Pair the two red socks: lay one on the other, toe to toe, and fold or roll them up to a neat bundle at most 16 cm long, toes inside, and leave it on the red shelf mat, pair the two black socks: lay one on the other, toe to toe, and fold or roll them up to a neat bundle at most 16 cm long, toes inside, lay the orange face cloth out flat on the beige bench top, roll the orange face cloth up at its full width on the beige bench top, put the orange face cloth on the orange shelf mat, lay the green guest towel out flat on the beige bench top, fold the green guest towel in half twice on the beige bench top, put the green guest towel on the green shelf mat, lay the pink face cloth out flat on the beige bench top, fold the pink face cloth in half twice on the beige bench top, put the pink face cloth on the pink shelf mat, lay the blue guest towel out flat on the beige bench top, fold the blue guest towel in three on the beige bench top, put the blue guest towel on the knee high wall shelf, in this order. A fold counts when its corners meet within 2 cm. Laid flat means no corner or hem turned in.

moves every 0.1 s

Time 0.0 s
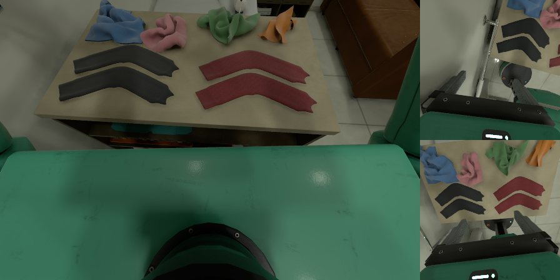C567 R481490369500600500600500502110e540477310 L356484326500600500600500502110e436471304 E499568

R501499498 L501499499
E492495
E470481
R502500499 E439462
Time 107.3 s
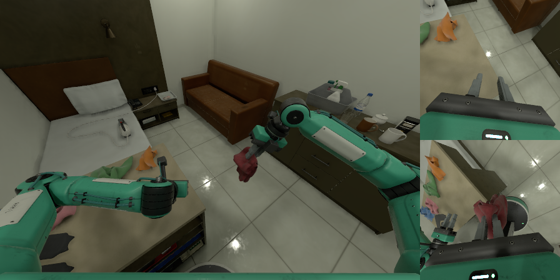C540 R535600340460591500591540500012e630585300 L465625328501577564600499499036e372597302 E500542

B500500440
B500500433
B500500427
B500500423
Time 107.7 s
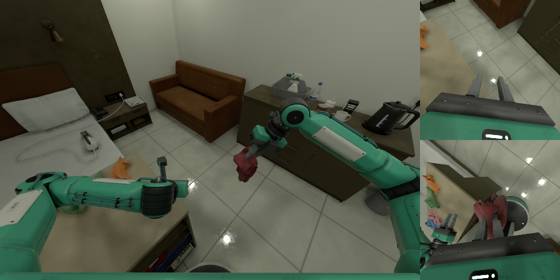C540 R535600340459591500591541500012e630585302 L465625328501577564600499499036e371597301 E500542

B500500422
B500500423
B500500426
B500500430
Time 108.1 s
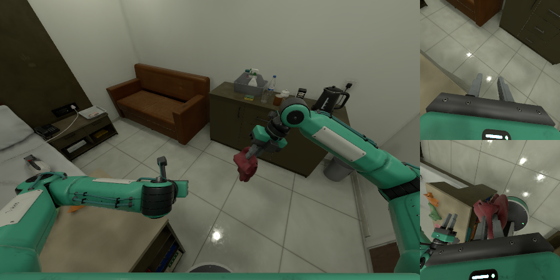C540 R535600340459591500591541500012e630585301 L465625328501577564600500499036e371597301 E500542

B500500436
B500500443
B500500453
B500500464
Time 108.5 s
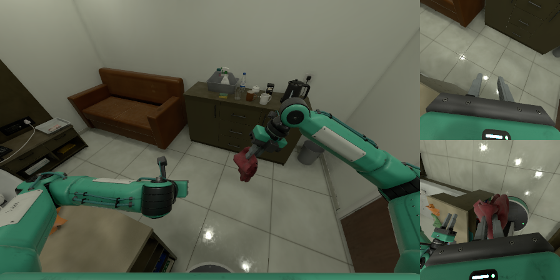C540 R534600340459591501591541500012e632585298 L465625328501577564600500499036e373597304 E500542

B500500475
B500500487
hold
B500500499
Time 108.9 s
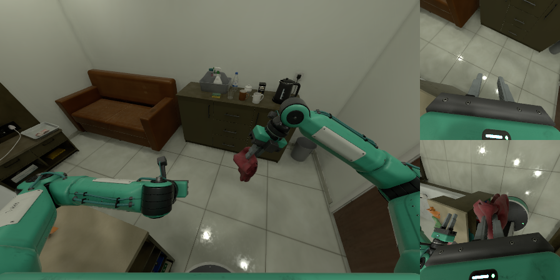C540 R535600340459591500591541500012e632585298 L465625328501577564600500499036e374597304 E500542

B500500498
B500500497
B500500497
B500500495
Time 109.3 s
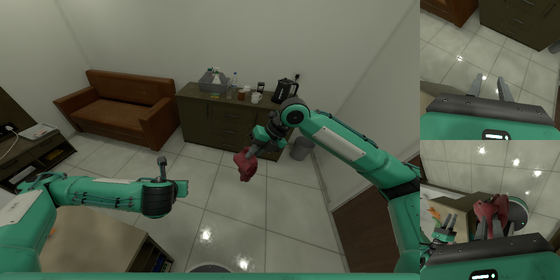C540 R535600340459591500591541500012e632585298 L465625328501577564600500499036e373597304 E500542

B500500494
B500500493
B500500492
B500500491
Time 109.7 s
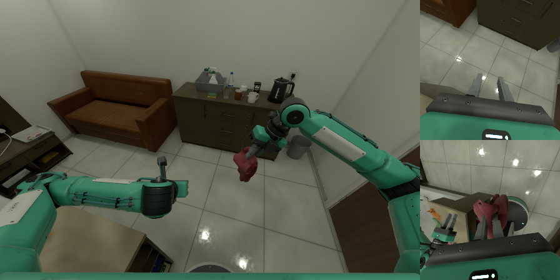C540 R535600340459591500591541500012e632585298 L465625328501577564600500499036e374597304 E500542

B500500490
B500500489
B500500488
B500500488
